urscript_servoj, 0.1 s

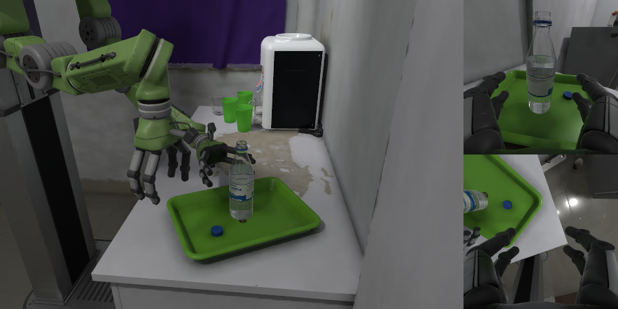R joints 26 -17 85 37 132 132 -142, 464 -385 197, 0 0 -100, -37 -93 0, 79, tips 18 -48 147, 18 47 147, -18 48 147, -18 -47 147. L joints -24 5 17 44 126 -39 -24, 575 -159 108, 58 -81 -11, -81 -59 1, 114, tips 18 66 146, 18 -65 147, -18 -65 147, -18 65 146. Torso joints 763. Camera 670 -963 551, -10 89 -43, 99 11 -1
servoj([0.4584, -0.2947, 1.4757, 0.6437, 2.3067, 2.2986, -2.4849]) # right
rq_move(95) # right
set_thumb([0.018, -0.048, 0.147]) # right
set_index([0.018, 0.047, 0.147]) # right
set_middle([-0.018, 0.048, 0.147]) # right
set_ring([-0.018, -0.047, 0.147]) # right
servoj([-0.4173, 0.0949, 0.3031, 0.7622, 2.2050, -0.6866, -0.4125]) # left
rq_move(23) # left
set_thumb([0.018, 0.066, 0.146]) # left
set_index([0.018, -0.065, 0.147]) # left
set_middle([-0.018, -0.065, 0.147]) # left
set_ring([-0.018, 0.065, 0.146]) # left
set_torso([0.763])

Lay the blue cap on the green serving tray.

servoj([0.4579, -0.2947, 1.4753, 0.6441, 2.3066, 2.2976, -2.4840]) # right
rq_move(94) # right
set_index([0.018, 0.048, 0.147]) # right
set_ring([-0.018, -0.048, 0.147]) # right
servoj([-0.3840, -0.0292, 0.3871, 0.8484, 2.1233, -0.7016, -0.3167]) # left
set_thumb([0.018, 0.065, 0.146]) # left
